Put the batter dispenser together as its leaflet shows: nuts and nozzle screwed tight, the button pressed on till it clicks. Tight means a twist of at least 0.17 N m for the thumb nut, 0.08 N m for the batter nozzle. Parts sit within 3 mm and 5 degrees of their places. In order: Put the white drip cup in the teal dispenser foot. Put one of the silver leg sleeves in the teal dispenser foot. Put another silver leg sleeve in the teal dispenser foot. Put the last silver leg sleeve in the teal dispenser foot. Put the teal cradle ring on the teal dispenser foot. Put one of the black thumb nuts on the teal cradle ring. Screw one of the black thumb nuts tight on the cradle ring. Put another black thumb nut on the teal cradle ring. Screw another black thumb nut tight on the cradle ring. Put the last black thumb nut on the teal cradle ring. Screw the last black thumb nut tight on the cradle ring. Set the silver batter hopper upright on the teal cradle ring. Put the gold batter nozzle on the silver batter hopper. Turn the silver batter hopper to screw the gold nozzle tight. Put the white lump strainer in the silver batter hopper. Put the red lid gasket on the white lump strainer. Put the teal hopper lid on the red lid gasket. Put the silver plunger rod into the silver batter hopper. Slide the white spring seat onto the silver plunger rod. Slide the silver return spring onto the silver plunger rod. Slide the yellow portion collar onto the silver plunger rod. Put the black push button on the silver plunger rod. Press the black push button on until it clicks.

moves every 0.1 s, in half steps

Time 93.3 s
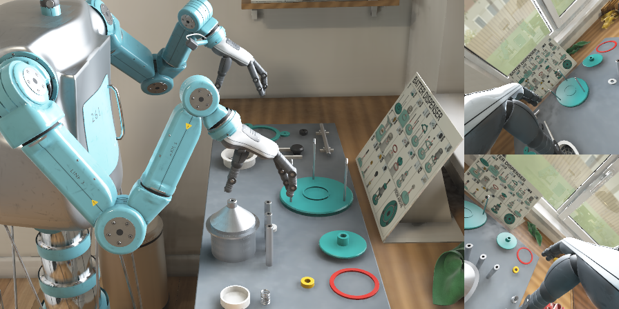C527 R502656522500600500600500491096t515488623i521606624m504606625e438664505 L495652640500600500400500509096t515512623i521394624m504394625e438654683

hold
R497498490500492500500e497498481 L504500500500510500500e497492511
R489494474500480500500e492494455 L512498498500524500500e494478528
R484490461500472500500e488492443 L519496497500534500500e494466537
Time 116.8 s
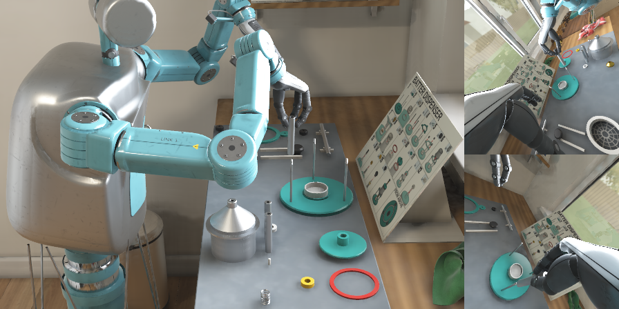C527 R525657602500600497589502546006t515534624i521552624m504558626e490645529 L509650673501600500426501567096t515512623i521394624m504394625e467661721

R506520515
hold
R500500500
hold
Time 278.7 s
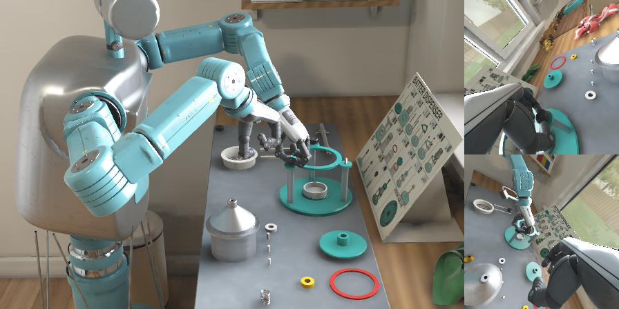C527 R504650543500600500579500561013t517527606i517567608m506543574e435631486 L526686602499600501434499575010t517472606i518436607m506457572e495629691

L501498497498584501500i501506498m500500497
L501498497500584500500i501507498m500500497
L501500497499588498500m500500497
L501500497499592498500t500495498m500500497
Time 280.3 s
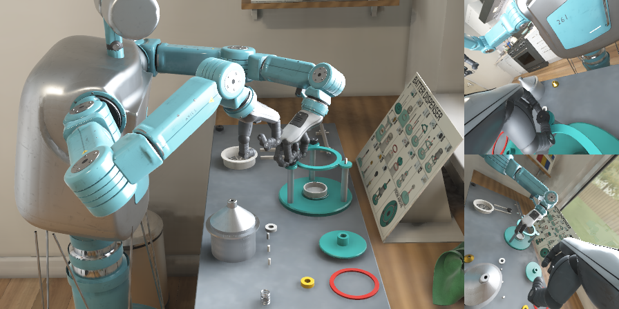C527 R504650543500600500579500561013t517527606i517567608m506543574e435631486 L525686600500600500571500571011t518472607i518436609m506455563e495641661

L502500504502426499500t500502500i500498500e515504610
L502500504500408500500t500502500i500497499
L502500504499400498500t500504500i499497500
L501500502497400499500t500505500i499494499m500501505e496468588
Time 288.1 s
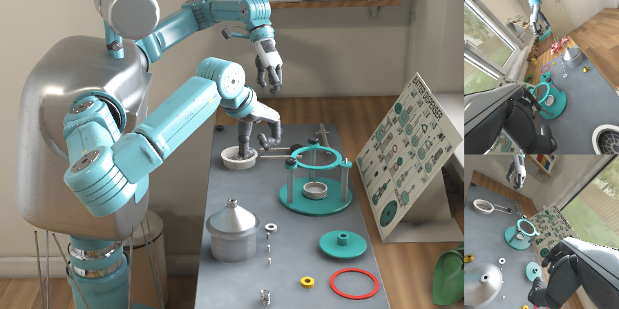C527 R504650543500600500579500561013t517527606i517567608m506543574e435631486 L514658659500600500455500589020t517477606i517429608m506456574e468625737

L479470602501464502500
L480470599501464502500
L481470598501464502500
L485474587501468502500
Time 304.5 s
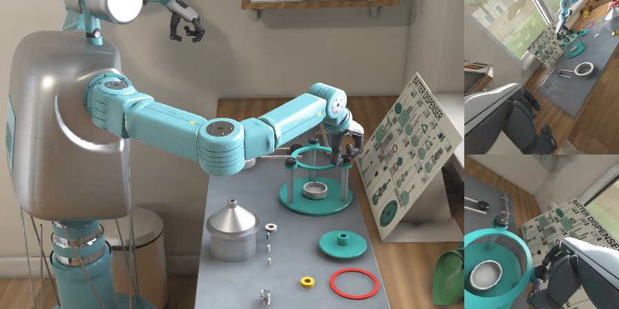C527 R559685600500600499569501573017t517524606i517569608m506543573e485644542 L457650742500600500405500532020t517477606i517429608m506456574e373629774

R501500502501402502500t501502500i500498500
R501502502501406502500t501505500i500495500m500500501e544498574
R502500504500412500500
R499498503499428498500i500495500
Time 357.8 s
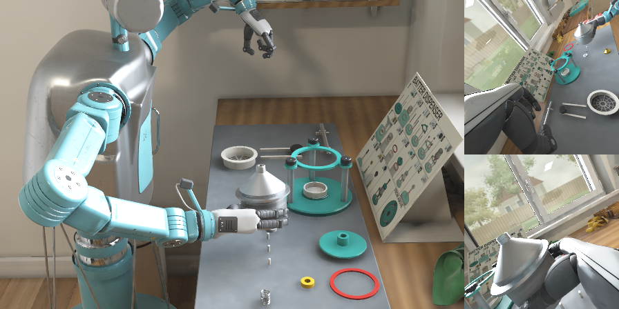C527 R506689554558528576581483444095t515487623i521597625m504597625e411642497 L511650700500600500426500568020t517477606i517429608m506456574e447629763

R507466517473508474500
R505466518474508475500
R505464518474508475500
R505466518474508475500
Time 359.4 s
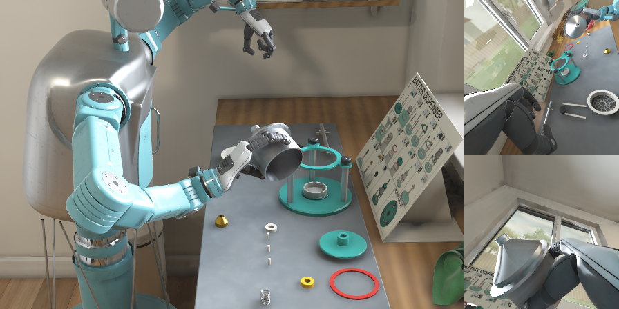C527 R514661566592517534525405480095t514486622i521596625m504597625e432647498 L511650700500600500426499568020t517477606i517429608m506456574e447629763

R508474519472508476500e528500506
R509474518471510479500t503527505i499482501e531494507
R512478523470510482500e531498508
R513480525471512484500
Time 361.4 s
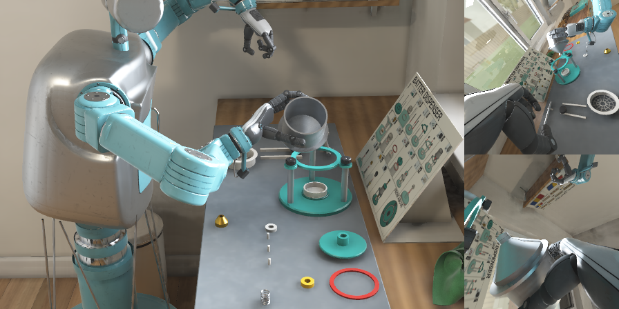C527 R531653595597490476514443581095t516486622i521596625m504596625e470646518 L511650700500600500426499568020t517477606i517429608m506456574e447629763

R519498533469520505500
R518500534469520505500
R518498534471520504500
R518498534471522506500
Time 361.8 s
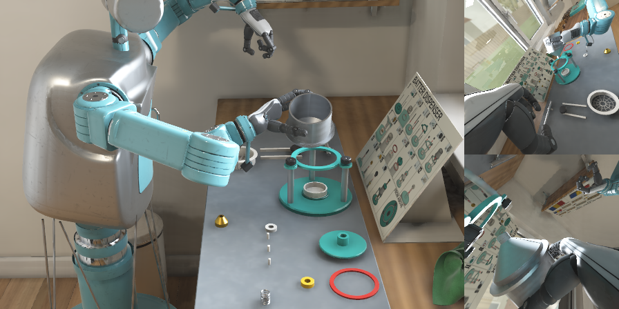C527 R535652602593487465529464589095t516486622i521596625m504596625e480643528 L511650700500600500426499568020t517477606i517429608m506456574e447629763

R519498535470522507500
R519500535470522507500
R519500533470522507500
R518500531471520506500
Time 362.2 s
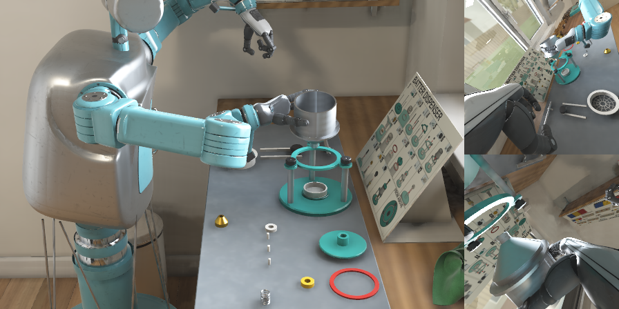C527 R539652608586482453545486588095t516486622i521596625m504596625e487640542 L511650700500600500426499568020t517477606i517429608m506456574e447629763

R516510526476516506500t497526505m501485499
R512520519484512504500e514498540
R506516508492506502500
hold
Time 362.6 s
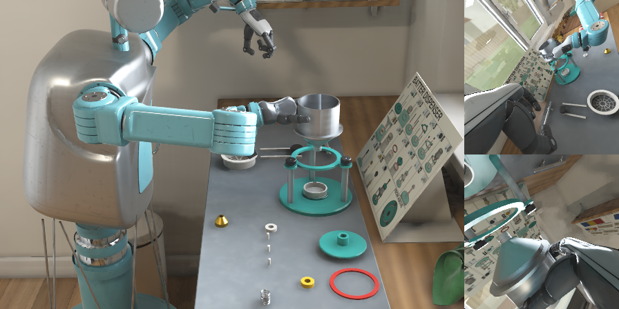C527 R541655612582478448553498585095t515486622i521596625m505596625e490640550 L511650700500600500426499568020t517477606i517429608m506456574e447629763

hold
hold
hold
R498518501498500501500
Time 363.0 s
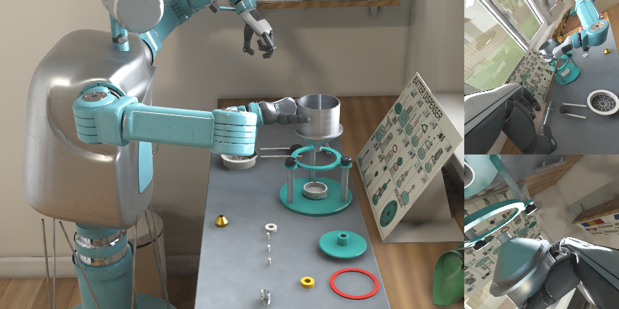C527 R541655612582478448553498585095t515486622i521596625m505596625e490640550 L511650700500600500426500568020t517477606i517429608m506456574e447629763

R497538499
R497548499497500499500
R498546501497500499500
R498542501
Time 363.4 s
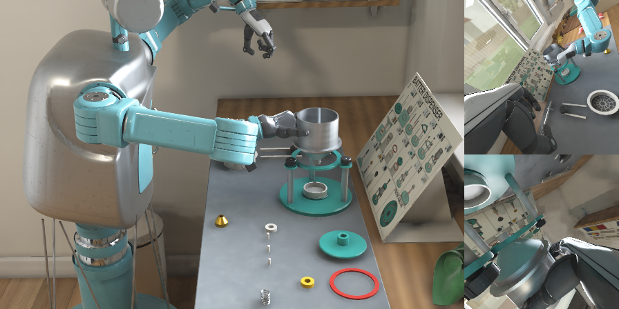C527 R541665612582477448553500585095t515486622i521596625m505596625e490645551 L511650700500600500426499568020t517477606i517429608m506456574e447629763

R500538500
R500534500
R498530501
R498524501
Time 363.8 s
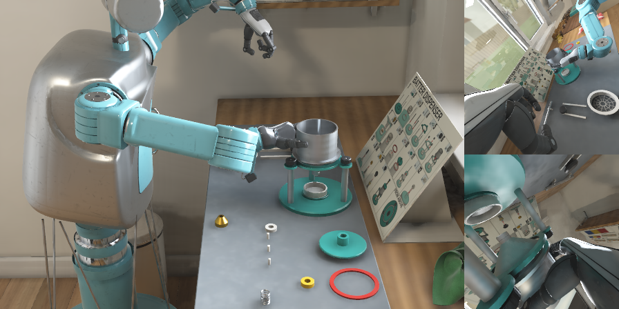C527 R541672612582477448553500585095t515486622i521596625m505596625e490650552 L511650700500600500426500568020t517477606i517429608m506456574e447629763

R500518500e502506508
R500510500
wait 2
Rt499525505m500485499
hold
R500500500t499519504i500486501m500489500
Rt500506502i500495501m500496500
Rt500499500i500501500m500501500
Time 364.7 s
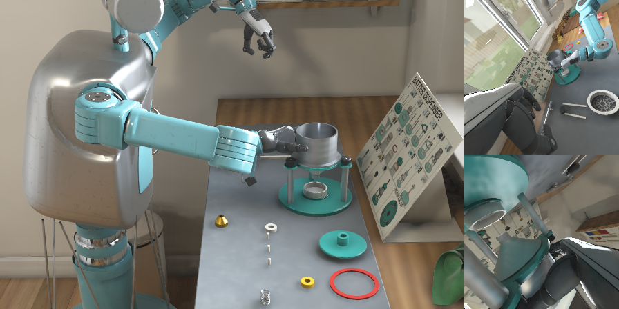C527 R541674612582477448553500585096t515485622i521597625m505597626e490651553 L511650700500600500426500568020t517477606i517429608m506456574e447629763

Rt500499499i500501500m500501500
Rt500498499i500502500m500502500
Rt500498499i500502500m500502500
Rt500495497i500506500m500507500
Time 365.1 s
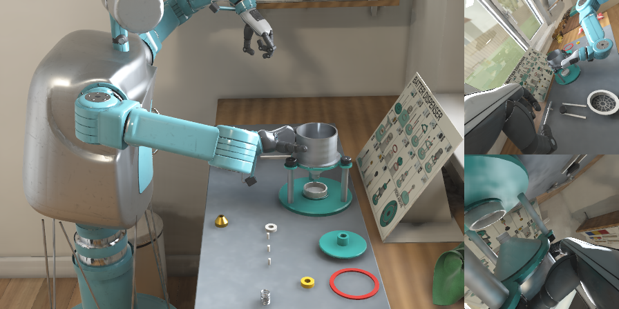C527 R541674612582477448553500585096t515482621i521600625m505600626e490651553 L511650700500600500426500568020t517477606i517429608m506456574e447629763

Rt500492495i500515495m500515496
Rt501487492i500518491m500514494
Rt498487490i500515491m500514492
Rt500493494i500511492m500511492
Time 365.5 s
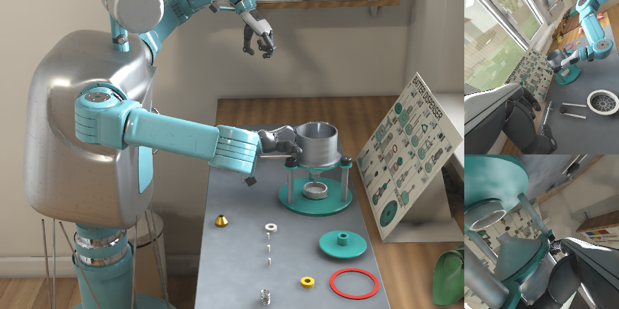C527 R541674612582477448553500585096t514468612i522619616m505617619e490651553 L511650700500600500426500568020t517477606i517429608m506456574e447629763

Rt500498498
R498496501t501502502
R487480509
R474460518
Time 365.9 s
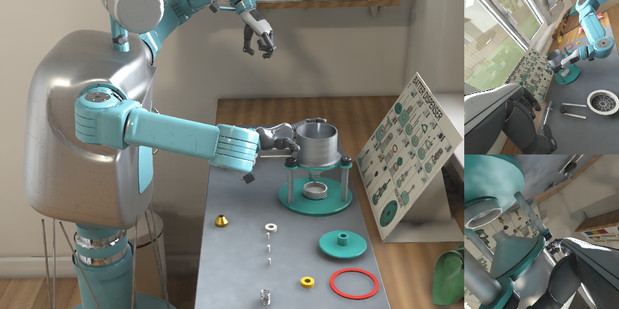C527 R539672614582477448553500585096t515470613i522623613m505622615e490650554 L511650700500600500426499568020t517477606i517429608m506456574e447629763

R465448523t500502501
R463444524
R466446522e507472521
R474454518e507466521
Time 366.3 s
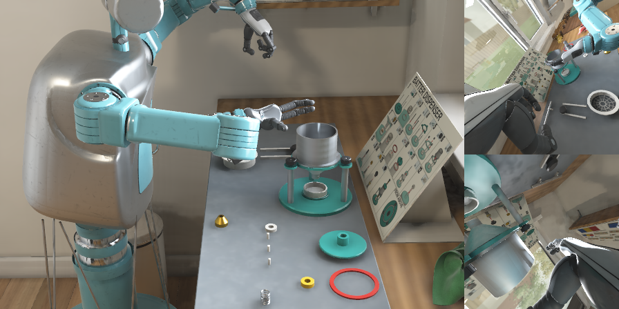C527 R532660619583477448553500585096t515471613i522623613m505622615e492646557 L511650700500600500426500568020t517477606i517429608m506456574e447629763

R483474511e504476516
R495492503
hold
hold
hold
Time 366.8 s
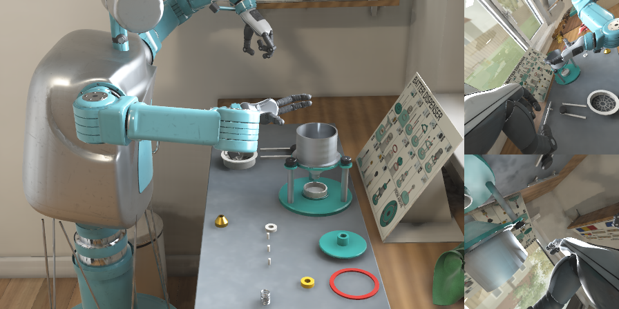C527 R530658619582477448553500585096t515471613i522623613m505622615e492642559 L511650700500600500426499568020t517477606i517429608m506456574e447629763

R501498502
R503496505504496500500
R507492510511492499500
R512488514515486499500
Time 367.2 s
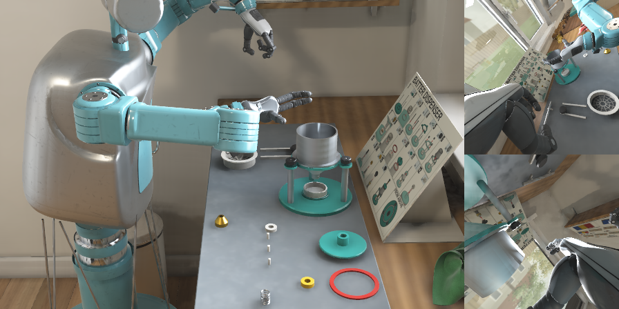C527 R531657621584479450550495587096t515471613i522623613m505622615e492642558 L511650700500600500426500568020t517477606i517429608m506456574e447629763

R515484519520482499500
R516478526524478499500
R518472529527474499500
R518466534531468499500
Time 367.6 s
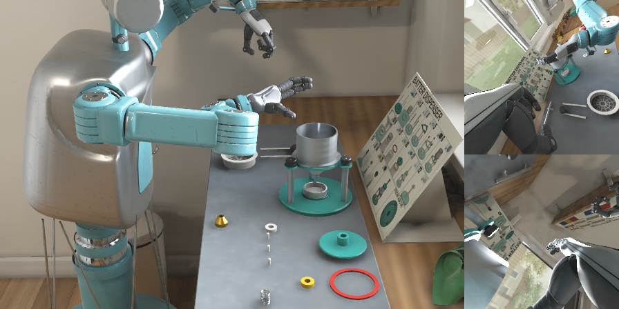C527 R535652627592487462534479591096t515471613i522623613m505622615e491642555 L511650700500600500426500568020t517477606i517429608m506456574e447629763

R517460536534464500500e495486473
R513454538534460500500e494484471
R512448539535456502500e490486469
R506442537534452505500
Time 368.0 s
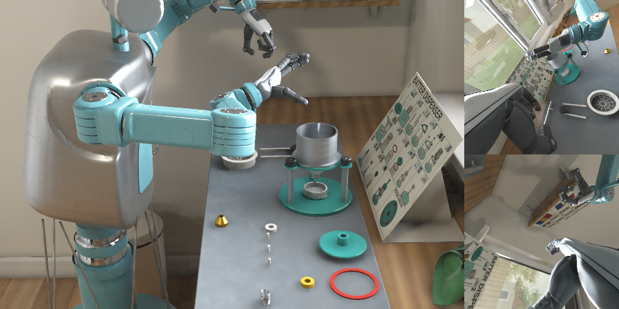C527 R538642636599494489508455589096t515471613i522623613m505622615e490639549 L511650700500600500426500568020t517477606i517429608m506456574e447629763

R498440535531448507500
R492440531527446508500
R485440528523444510500
R478444523518444513500e481484460
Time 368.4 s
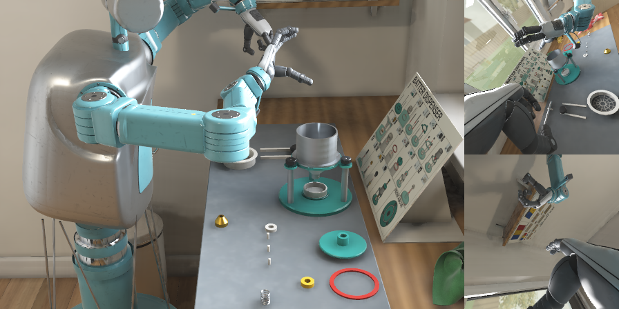C527 R536630644596500527479439576096t515471613i522623613m505622615e487637541 L511650700500600500426500568020t517477606i517429608m506456574e447629763

R473450512511444517500e479482459
R468458503504446520500e476486454
R467470493497450524500e474490455
R467480481488456529500e472490456
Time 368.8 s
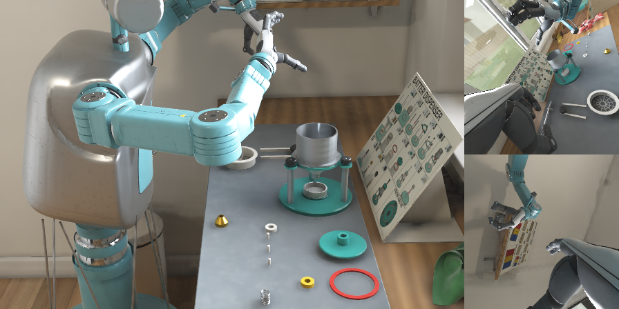C527 R529622646579514560463433564096t515471613i521623613m505622615e482634532 L511650700500600500426500568020t517477606i517429608m506456574e447629763

R469488471481462533500e471490457
R471500459476470535500
R478508446471480540500e468490460
R481514433469488544500e467492463
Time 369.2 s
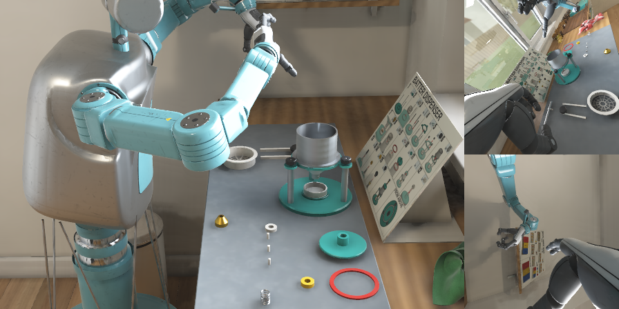C527 R522624636559544568468435569096t515471613i521623613m505622615e475631523 L511650700500600500426500568020t517477606i517429608m506456574e447629763

R487520423465498545500e464490462
R490522413465508545500e467494468
R493522404465516545500e464494467
R495520396465524545500e464490469
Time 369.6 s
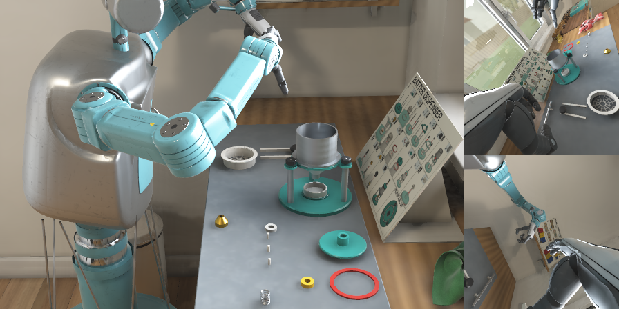C527 R520630616543576549494448585096t515471613i521623613m505622615e468630516 L511650700500600500426500568020t517477606i517429608m506456574e447629763

R493514393469532544500e465492473
R493512393470538543500e470494477
R493510393474540541500e471496479
R490506395478542536500e469494480
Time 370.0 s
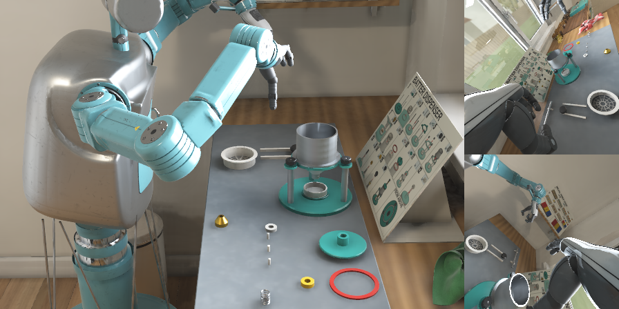C527 R518632592527594523531469590096t515471613i521623613m505622615e461629511 L511650700500600500426500568020t517477606i517429608m506456574e447629763

R485504402482544534500e470492482
R484502409484544531500e474496484
R484500418486542525500e477498487
R482498426487538523500e481496490
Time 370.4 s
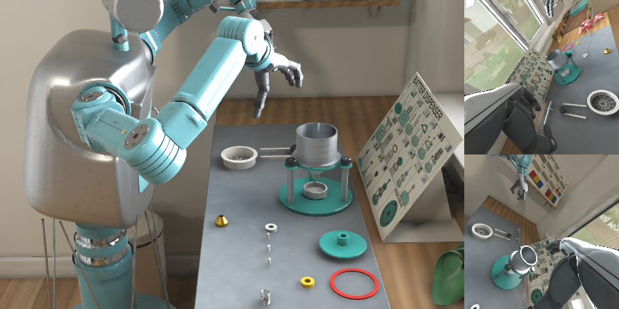C527 R514633572511599507563488577096t515471613i521623613m505622615e454628507 L511650700500600500426500568020t517477606i517429608m506456574e447629763

R483496437490534519500e485496492
R486496447492528515500e487502493
R488498459495522512500
R490498472496518509500
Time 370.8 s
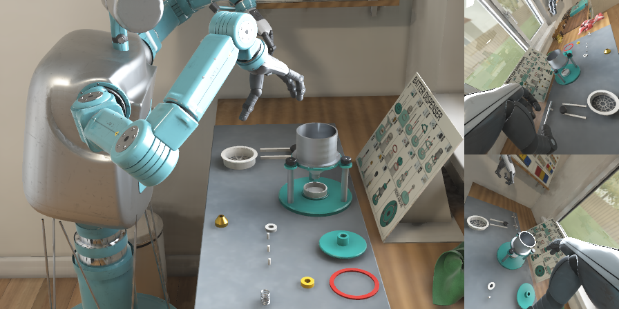C527 R510632561501600501577498563096t515471613i521623613m505622615e451628505 L511650700500600500426500568020t517477606i517429608m506456574e447629763

R493500483
R498500492498504501500
hold
hold
hold
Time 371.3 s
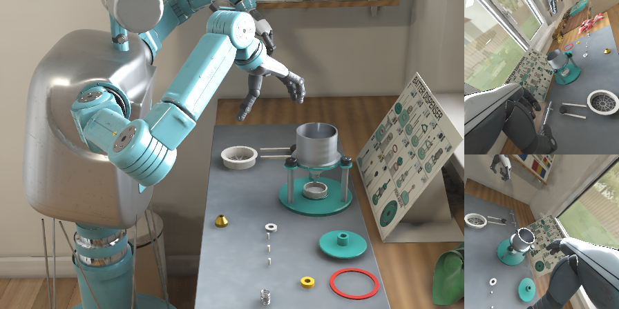C527 R510632560500600500579500561096t515471613i521623613m505622615e450628505 L511650700500600500426500568020t517477606i517429608m506456574e447629763

hold
L492500472500502500500
L485500445500504500500t500501500
L480500418500506500500
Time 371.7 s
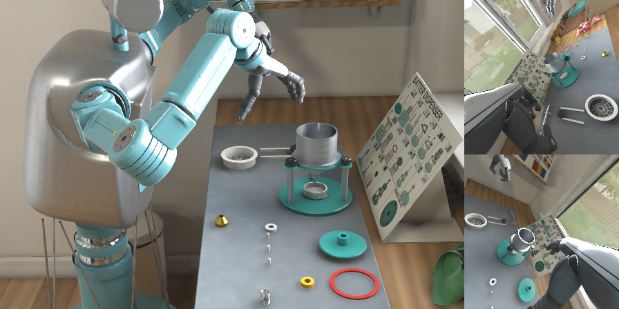C527 R510632560500600500579500561096t515471613i521623613m505622615e450628505 L509650692500600500428499569020t517477606i517429608m506456574e449628762

L479500405500506500500i500499500
L477500397500506500500
L476500398500506500500e558464460
L471502398498508501500e557462454
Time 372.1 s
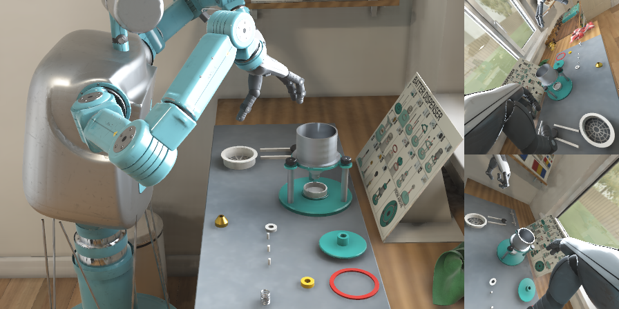C527 R510632560500600500579500561096t515471613i521623613m505622615e451628505 L503650671500600501431499572021t517478606i517428608m506456574e461621755

L472500399497508499500t500501500i500499500e558464447
L474498399497508499500e560462437
L476498398500508500500e560462430
L476500398500506500500e557462420
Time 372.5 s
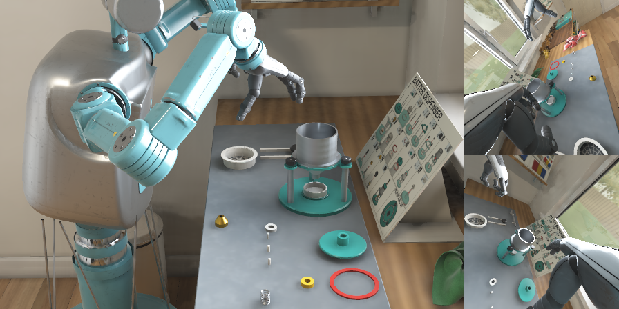C527 R510632560500600500579500561096t515471613i521623613m505622615e451628505 L498650649500600501435499576022t517479606i517427608m506456574e474613742

R500500500 L477500397498506501500t499501500e550462415
L477500397497508499500
L476504398499508498500i499499500
L477518399499508498500t500501500
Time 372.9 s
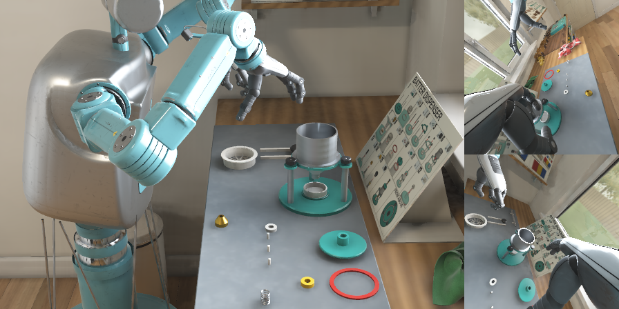C527 R510632560500600500579500561096t515471613i521623613m505622615e451628505 L493650627500600501439499579023t516479606i516427608m506456574e484606722

L477532404498508501500
L477554417498508501500e528506415
L481570429499508498500t500501500i500499500
L484582439499506498500
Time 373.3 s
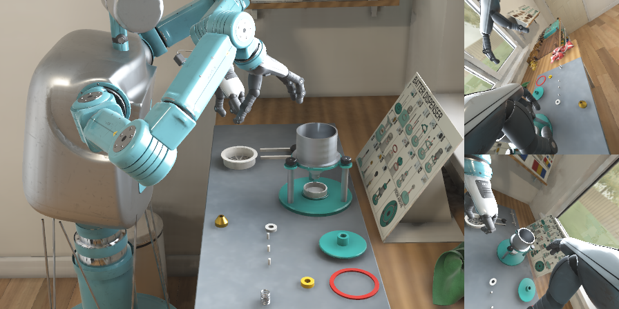C527 R509632560500600500579500561096t515471613i521623613m505622615e451628505 L488662610500600501444499583024t516480606i516426608m506456574e491606703

L487586441497506499500t500501500i500499500
L488590443497508499500
L490590442498508501500t500501500i500499500e517550433
L488590443500506500500e512550433
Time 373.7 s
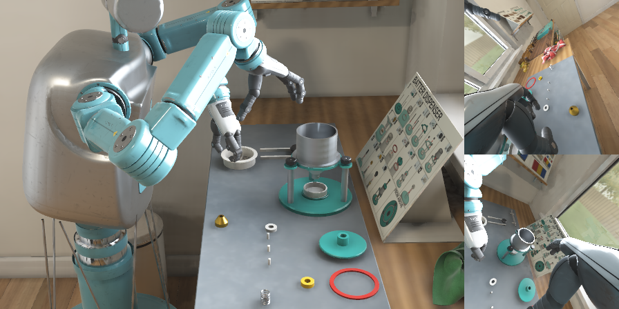C527 R510632560500600500579500561096t515471613i521623613m505622615e451628505 L486681597500600501448499585026t517481606i516425608m506456574e495616688

L488588443499506498500t500501500i500499500e509558435
L487586446499508498500e510590445
L486582448499508498500e507614458
L489570458e501606468
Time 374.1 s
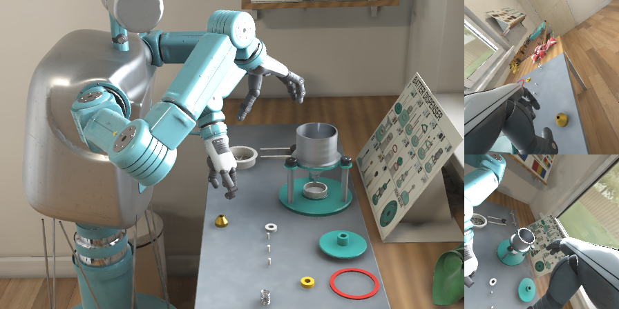C527 R510632560500600500579500561096t515471613i521623613m505622615e450628505 L482699586500600501453500588027t517482606i516424608m506456574e497634676

L495554469498504501500e495580478
L499530485e495544491
L500510496499500498500e499516498
hold
